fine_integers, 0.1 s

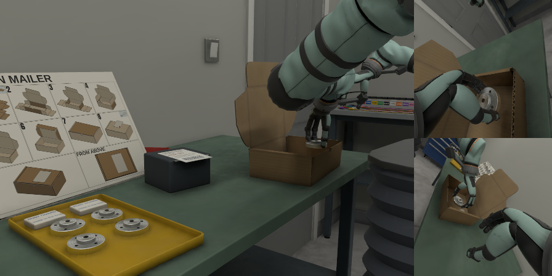R 437 -400 166, 9 19 -98, 45 87 21, 44, tips 13 11 105, 18 68 105, 4 67 105. L 429 -197 75, -1 1 -100, -83 55 1, 48, tips 13 -10 104, 18 -69 105, 3 -70 105. Base. Camera -114 760 276, 70 -69 -18, -70 -71 0
43729,-40002,16628,7240,29915,3159,4423,1275,1059,10482,1783,6750,10506,360,6734,10507,42857,-19657,7507,-14895,27653,186,4752,1276,-951,10443,1756,-6891,10513,344,-7034,10490,0,0,0

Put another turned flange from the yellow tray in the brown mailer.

43779,-39876,16664,7232,29910,3156,4385,1273,1066,10483,1849,6757,10489,358,6695,10502,43115,-19979,3948,-14871,27687,53,3303,1529,-4409,9451,1674,-4657,10034,414,-5640,10191,3,-3,-1
